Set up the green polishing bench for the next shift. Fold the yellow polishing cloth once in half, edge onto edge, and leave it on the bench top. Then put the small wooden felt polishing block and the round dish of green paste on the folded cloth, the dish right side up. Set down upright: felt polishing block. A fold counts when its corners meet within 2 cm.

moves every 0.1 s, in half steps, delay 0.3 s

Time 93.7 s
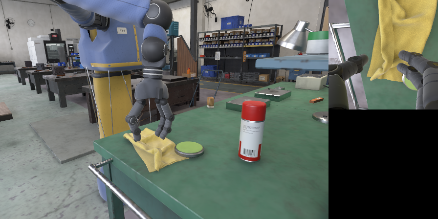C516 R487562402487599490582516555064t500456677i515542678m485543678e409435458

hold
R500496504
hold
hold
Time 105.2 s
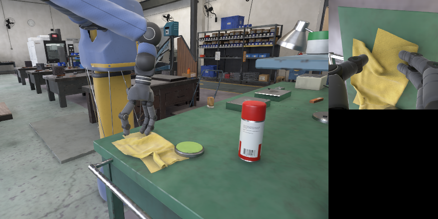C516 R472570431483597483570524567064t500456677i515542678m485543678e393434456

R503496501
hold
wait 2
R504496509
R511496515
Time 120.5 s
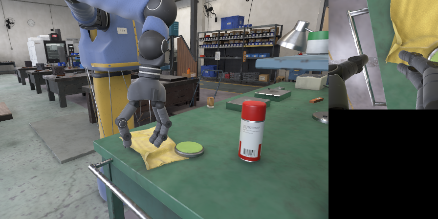C516 R484558384485598491586517548064t500456677i515542678m485543678e419435460

hold
hold
hold
R498496510500494500500t500509500i500491500m500492500
R493496518502486499500t500512500i500488500m500488500
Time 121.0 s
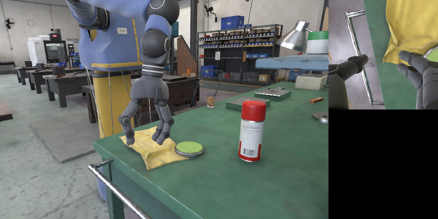C516 R484558385485599491586517548064t500456677i515542678m485543678e419435460

R485496526502476499500t500512500i500488500m500488500
R481496532504468498500t500503499i500498499m500498499
R481496537505466498500t500508498i500494499m500494499
R481498537506466499500t500502500i500498500m500499500
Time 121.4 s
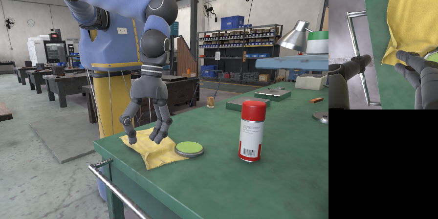C516 R483558388486599491581517556044t500466677i515532678m485533678e414433459

R481498537504464500500t500508498i500494499m500494499
R484496538506464499500t500499501i500499501m500498501e466486497
R481496537505466498500t500503500i500497500m500497500e468488497
R481496537505464498500t500497502i500501501m500500501e468492497
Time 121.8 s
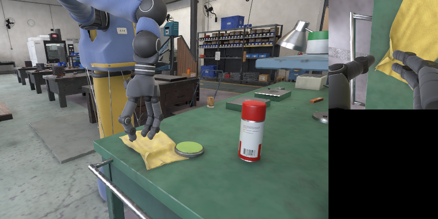C516 R479558395489599491563514576035t500471676i515529678m485530678e404429458

R480496535506464499500e469490498
R481498537506464499500t500498500
R481498537506466499500
R481498537505466498500e463510496
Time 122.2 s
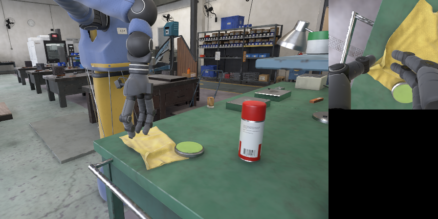C516 R476558402493599492541510591034t500471677i515528678m485528678e395425457

R481498537505464498500e461522495
R480498535506464499500e462518497
R482498534504466500500e471504499
R483496536504466498500e474496500
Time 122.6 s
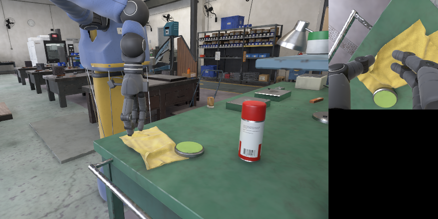C516 R472558410496600494516507599035t500471676i515528678m485528678e386425457

R481496537506464499500
R481496537506464499500
R483496536506464499500
R481498537506466499500e476512500
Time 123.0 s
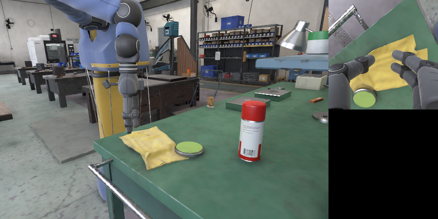C516 R468558417498600496489503599035t500471676i515528678m485528678e379424457

R482498534505466498500e467522499
R482500534504466498500e471520499
R486496528504474498500
R492496521504482500500
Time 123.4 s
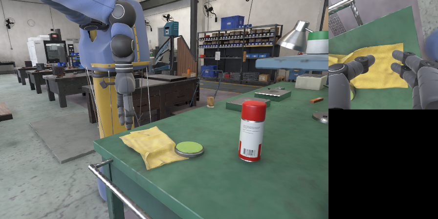C516 R464559424499600500463500593035t500471676i515528678m485528678e373425457

R496496511503490501500
hold
hold
hold
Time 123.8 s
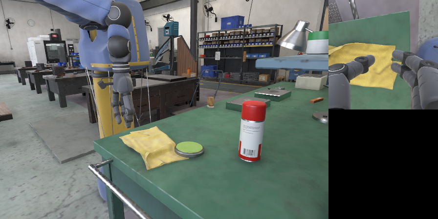C516 R462559428500600502450498587035t500471676i515528678m485528678e370425458

hold
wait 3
R501514502
R503532501
R503546503
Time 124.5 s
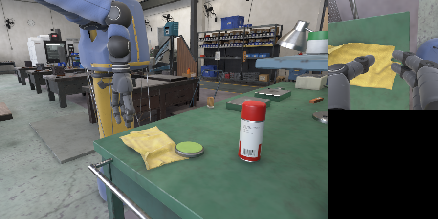C516 R462559428499600502450498587035t500471676i515528678m485528678e370425458

R503550503
R503542503
R502528504
R500516504e508510499
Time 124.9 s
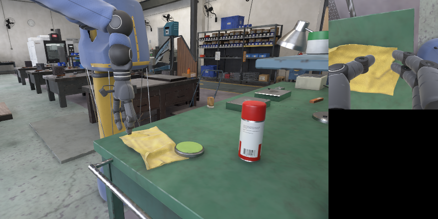C516 R463568428499600502450498587035t500471676i515528678m485528678e373430457

R499514503
hold
R499500503
Rt500499501
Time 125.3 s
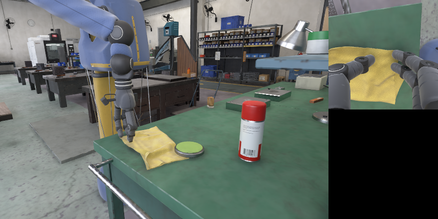C516 R463573428499600502450498587035t500471676i515528678m485528678e374433456

hold
Rt500503501i500495500m500496500
Rt500504500m500495500
Rt500505500i500495500m500495500
Rt500505500i500495500m500495500
Rt500504500i500495500m500495500
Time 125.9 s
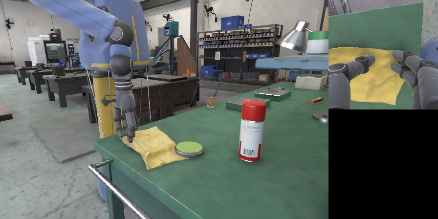C516 R463573428500600502450498587031t500472677i515526678m485526678e374433456

Rt500504500i500495500m500495500
Rt500504500i500495500m500495500
Rt500504500i500495500m500495500
Rt500504500i500495500m500495500
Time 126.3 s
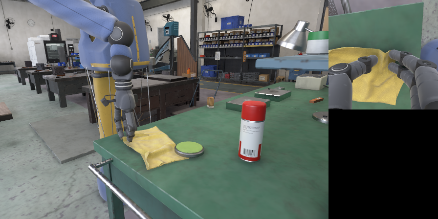C516 R463573428500600502450498587020t500478676i515520678m485520678e374433456

Rt500504500i500495500m500495500
Rt500504501i500495500m500495500
Rt500503501i500495500m500495500
Rt500504500i500495500m500495500
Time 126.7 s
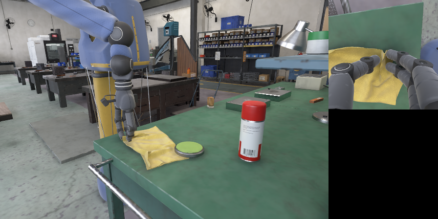C516 R463573428500600502450498587009t500483676i515514678m485514678e374433456

Rt500504500i500495500m500495500
Rt500504500i500495500m500495500
Rt500504500i500495500m500495500
Rt500501500i500498500m500498500
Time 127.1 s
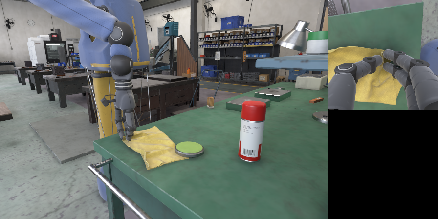C516 R463573428500600502450498587000t500488676i515508678m485509678e374433456

Rt500506498i500495498m500495498
Rt500512495i500490496m500491496
Rt500516492i500487494m500488494
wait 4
R503488507500504500500
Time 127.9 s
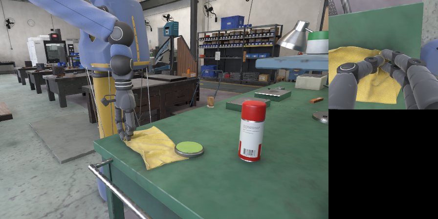C516 R463573428500600502450498587000t500490677i515506678m485506678e374433456

R509476511500506500500
R517468514500508500500
R526470519500510500500
R535478524500512500500
R542488525500512500500
R544494526500512500500e543504499
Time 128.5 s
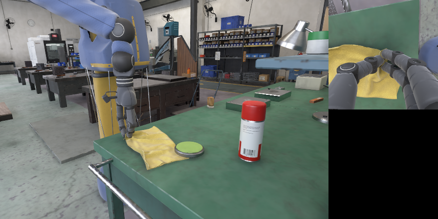C516 R466569430500600502454498589000t500490677i515506678m485506678e375431457

R544496526500512500500
R539496524500510500500
R531496521500508500500
R517496514500506500500
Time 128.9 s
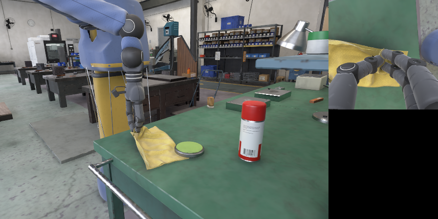C516 R475567435500600502462498593000t500490677i515506678m485506678e382431456

hold
hold
R501496502
hold
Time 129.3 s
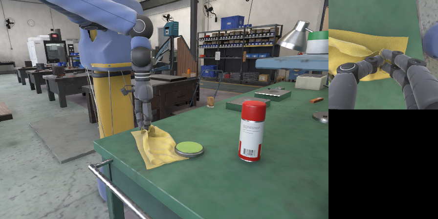C516 R480567438500600502468498595000t500490677i515506678m485506678e386432456

hold
hold
R490500502
R479504503
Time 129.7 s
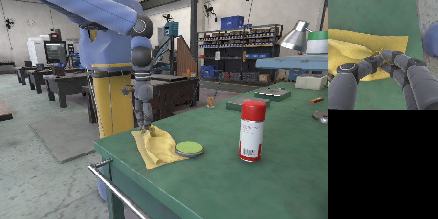C516 R480567438500600502468498595000t500490677i515506678m485506678e386432456

R472508501
R474508500
R478510501
R484510503
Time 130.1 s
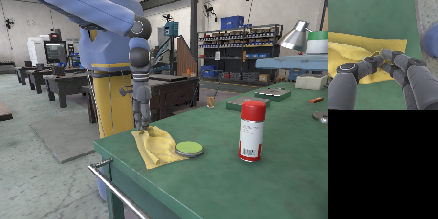C516 R477569438500600502468498595000t500490677i515506678m485506678e383432456

R486510502
R486508502
R490504502
hold
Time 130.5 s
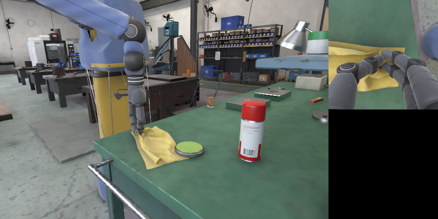C516 R473571437500600502468498595000t500490677i515506678m485506678e379434456

hold
hold
hold
hold
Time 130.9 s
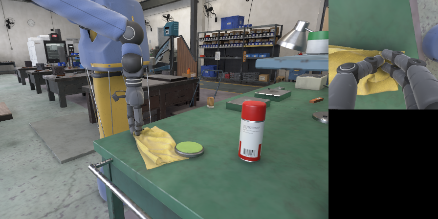C516 R471572437500600502468498595000t500490677i515506678m485506678e378434456

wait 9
R500494504505500502500
R499488503513500505500
R501484502524500509500e541498499
R503480501532500512500e564502501
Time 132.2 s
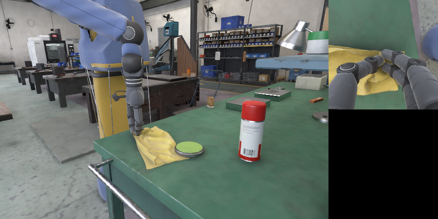C516 R471572437499600503468497595000t500490677i515506678m485506678e379434456

R503478503534500513500e575506502
R502478504533500512500
R500482504526500510500
R502486504519500509500
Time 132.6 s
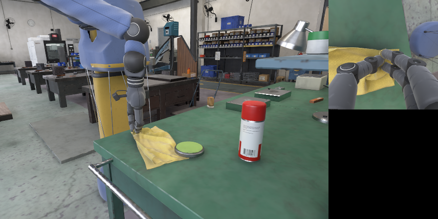C516 R471569438492597524469475591000t500490677i515506678m485506678e389434456

R502490504511500504500
hold
R499496503
hold
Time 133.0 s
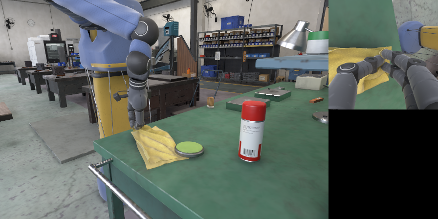C516 R471566438488591538470460587000t500490677i515506678m485506678e398435457

hold
hold
hold
R499500503506500504500e534504503
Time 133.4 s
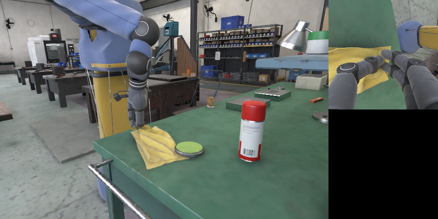C516 R471566438488591539470459586000t500490677i515506678m485506678e399435457

R499504503513500505500e560506508
R501510502519500509500e592514514
R500512500525500511500e618522520
R501510502521500508500e614526526
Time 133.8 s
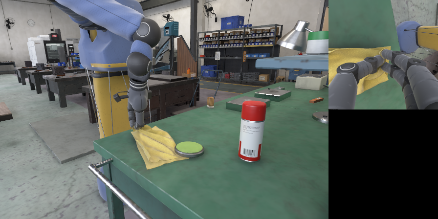C516 R471567438486589543471455584000t500490676i515506678m485506678e404435457

R503506501516500506500t500515493e591526523
hold
R498500505
hold
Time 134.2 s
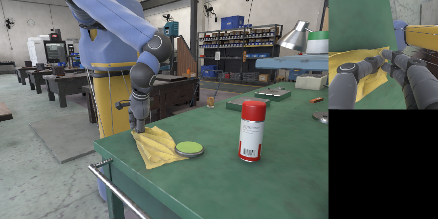C516 R472569438482581556474441576000t500490676i515506678m485506678e423437461

hold
hold
hold
hold
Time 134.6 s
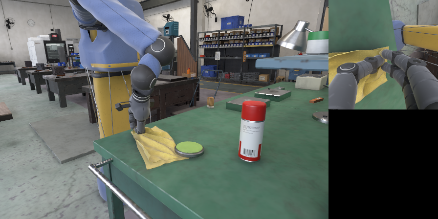C516 R471569438481580557474440576000t500490676i515506678m485506678e425438461

R496498506
hold
hold
hold
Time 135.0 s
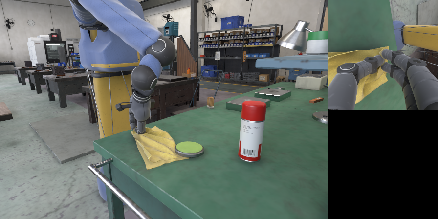C516 R472569438481580557474440576000t500490676i515506678m485506678e425438461

Rt500513494i500490495m500491495
Rt500503497i500500498m500500498
Rt500492500i500511500m500511500
Rt500488500i500514500m500514500
Rt500487501i500514500m500514501
Rt500493500i500508500
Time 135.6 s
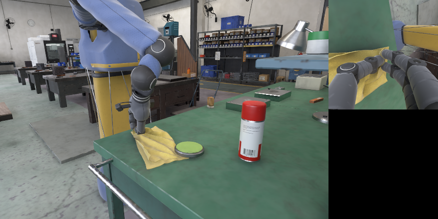C516 R471570438481580557474440576000t500490676i515507678m485507677e424438461

Rt500498500i500503500m500503500
hold
hold
hold
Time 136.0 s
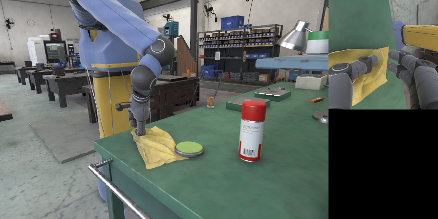C516 R471570438481580557474440576021t500477676i515521678m485521678e424438461

R500484500e522494506
R501472497e522486506
R502466495497500499500e509482500
R500472496492500497500
R498476496484500494500
R498480501476500491500
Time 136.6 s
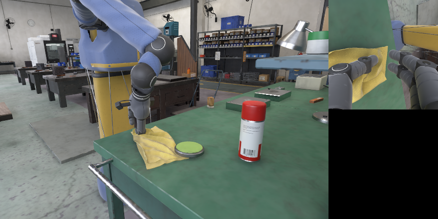C516 R472566437481580557474440576021t500478676i515521678m485521678e424434461

R499478498469500489500
R502480499468500488500
R504480498470500487500
R502482499471500489500e430492494
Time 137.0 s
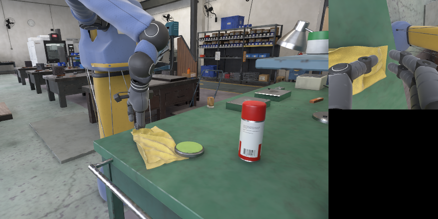C516 R472562436485588545471452583021t500478676i515521678m485521678e407426458

R502484499477500493500e446502495
R500488500484500494500e466502497
Re487500499
hold
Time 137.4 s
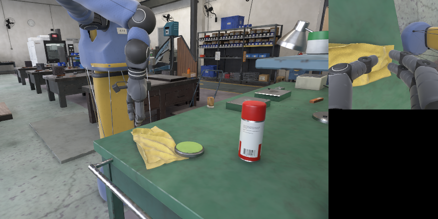C516 R472559435492597525468474591021t500478676i515521678m485521678e392423457

hold
hold
hold
hold
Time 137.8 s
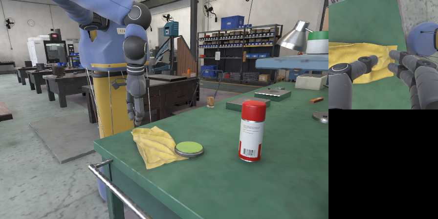C516 R472558434493598520468479592021t500478676i515521678m485521678e389422457

R502496504
R503496503
hold
hold
hold
